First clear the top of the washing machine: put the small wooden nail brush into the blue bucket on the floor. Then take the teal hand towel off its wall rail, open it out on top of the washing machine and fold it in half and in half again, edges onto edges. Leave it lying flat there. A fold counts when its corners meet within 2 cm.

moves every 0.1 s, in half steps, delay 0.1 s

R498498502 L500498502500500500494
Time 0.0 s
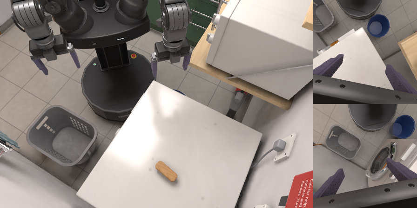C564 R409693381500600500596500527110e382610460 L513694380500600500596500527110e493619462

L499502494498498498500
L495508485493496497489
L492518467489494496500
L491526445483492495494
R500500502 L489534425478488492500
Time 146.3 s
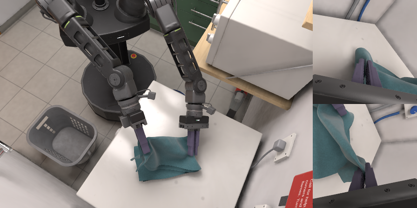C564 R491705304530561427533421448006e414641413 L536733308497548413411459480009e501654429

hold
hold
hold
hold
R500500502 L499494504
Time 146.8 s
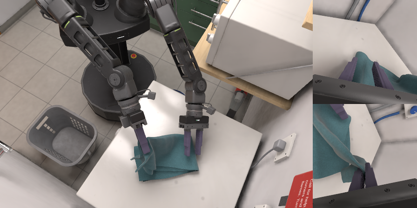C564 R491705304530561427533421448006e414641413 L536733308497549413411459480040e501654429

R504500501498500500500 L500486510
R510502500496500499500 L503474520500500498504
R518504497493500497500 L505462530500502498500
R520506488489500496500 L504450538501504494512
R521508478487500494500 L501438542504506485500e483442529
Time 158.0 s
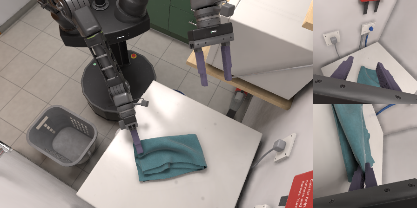C564 R485737311531544416511410457006e429647419 L542647338521564426404500473060e477619454

R500504486504502497500
R498502490
R499500492
R497500496502500498500
R498500500
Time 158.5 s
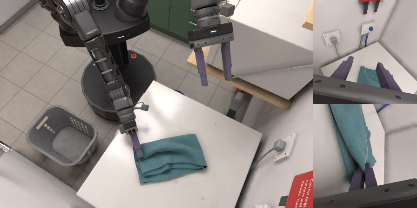C564 R485738307531545417510411455006e428650417 L542647338521564426404500473060e477619454

hold
hold
L500510498
L499524492498502500497
L499544484496502501500
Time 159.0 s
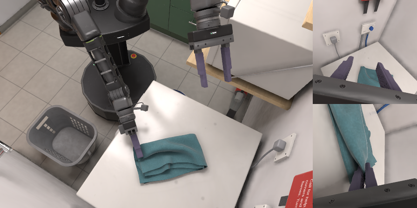C564 R485738307532546417509411455006e428650416 L543648338520564426404500473060e477620454

L500562478496502501500
L501578471494502503500
L503590469492502503497
L502594467492502503500
L502594467492502503500
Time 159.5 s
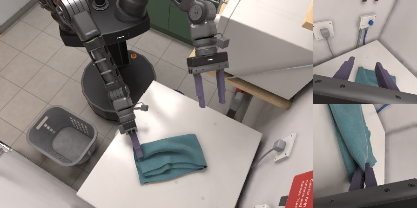C564 R485738307532546417509411455006e428650416 L543669329517561423403496475054e480622451

L502594467492502503500e529528471
L500592467492502503500e533532468
L500592467492502503500e537536467
L502588467492502503500e541540467
L503584469492502503500e539544467
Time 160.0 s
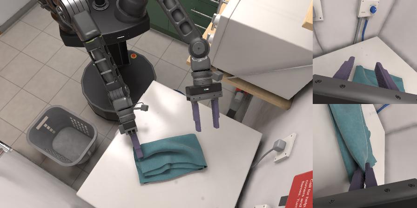C564 R485738307532546417509411455006e428650416 L544696320514557419403491477054e488630443

L502580473492502503500e533548468
L502574477494500503500
L503566481496500503500
L501556484497500505500
L502548487497500505500
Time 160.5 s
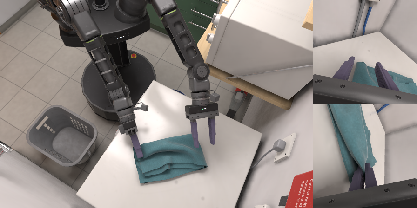C564 R485738307532546417509411455006e428650416 L545718312511554416403487478054e496642434

L501534492
L499520496498500500500
L496508499
hold
hold
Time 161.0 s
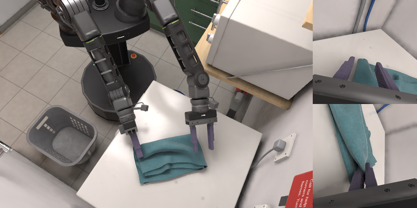C564 R485738307532546417509411455006e428650416 L546725310511553416404485479054e499648431

R498498500502502502500 L504508501
R498500500505502503500 L510520500
R500502500509502503500 L510532500498500500500
R500502500509500503500 L508540501
R498500500509500503500 L504538501e504532487
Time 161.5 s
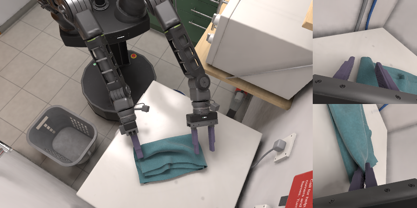C564 R485739307530550419511413451006e430650418 L548731310510552415404485479054e500652430

R496502503509500503500 L500534502e500530488
R498502502507500503500 L498526502e500524490
L498518502500500500500
hold
L498500502
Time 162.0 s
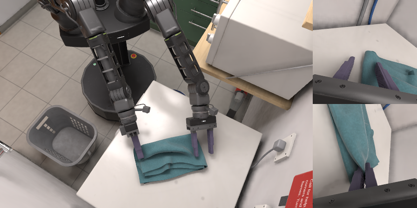C564 R485739307529554421513416447006e432651419 L549739310510552415404484479054e501658427

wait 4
R496500501
hold
hold
hold
R496502503 L498500502
hold
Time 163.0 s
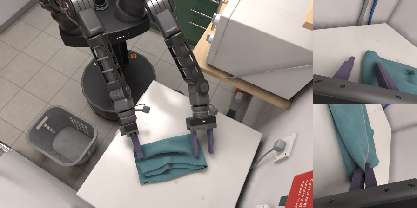C564 R485740307529554421512416447006e432651419 L549739310510552415404484479054e501658427

R498502500 L498500502500500500497
R498502500 L498500500
L498502500
hold
R498502502 L498500502
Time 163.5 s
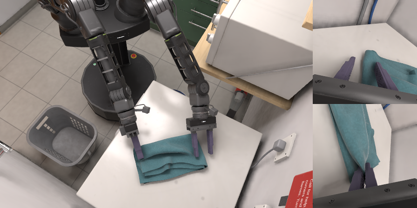C564 R485740307529554421512416447006e432651419 L549740310510552415404484479051e501659427

L496500503500500500491
L492500501
L490498500500500500489
L488498500
L488498500500500500487
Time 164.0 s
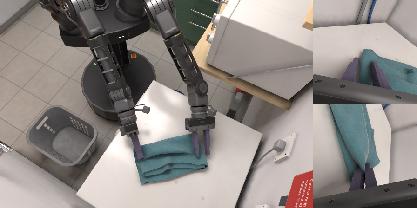C564 R485740307529554421512416447006e432651419 L547740310510552415404484479032e501659427

L487496498
L488498500500500498490
L488500500500500498490
L490502500500500500493
L492502501500500500494
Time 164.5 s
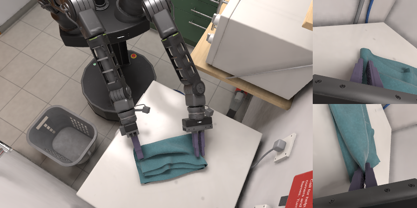C564 R485740307529554421512416447006e432651419 L544740309510552415404484479010e499658427

L496502503502500500495
hold
L496504501500500500500
hold
hold
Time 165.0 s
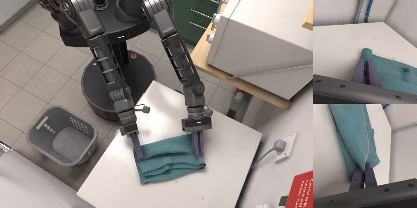C564 R485740307529554421512416447006e432651419 L544740309510552415404484479008e499658427

L496492501500500502500
L494484501501500506500
L490472500499500508500
L486456500498500513500
L480442499497502517500
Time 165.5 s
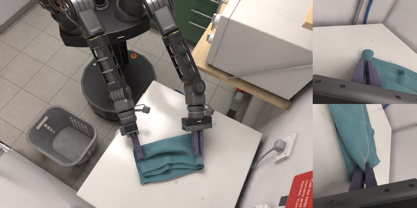C564 R485740307529554421512416447006e432651419 L543736309508552415404479479008e500656428

R496500503 L477436498496502521500
L471432497496500523500
L464430494496500525500e494472513
L458428493494500525500e490474510
R498502500 L452430492494500525500
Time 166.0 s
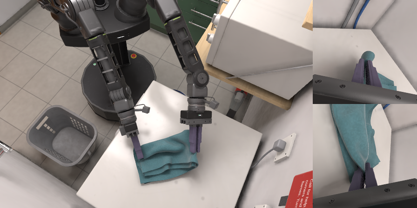C564 R485740307529554421512416447006e432651419 L535717307497549413411459480008e501646433

L446434491494500525500
L441438490494502525500
L439444490494500521500
L437450488495500519500
L437458488497500517500
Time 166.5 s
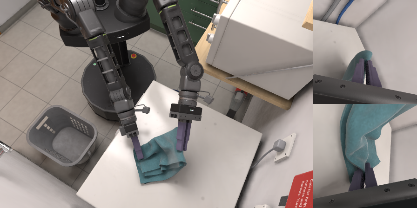C564 R485740306529554421512416447006e432651419 L520701304487542410423439483008e498639437

L439464488496502515500
L446470491496500511500e480496499
R498502502 L456474493497500509500
L467482496
L479490497498500502500
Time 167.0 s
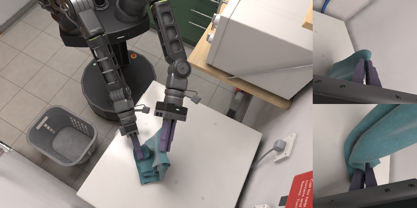C564 R485740307529554421512416447006e432651419 L506693301482538409430430484007e494636438

L490496500498500502500
R498502502
hold
R498504502 L498498502
hold
R498502502
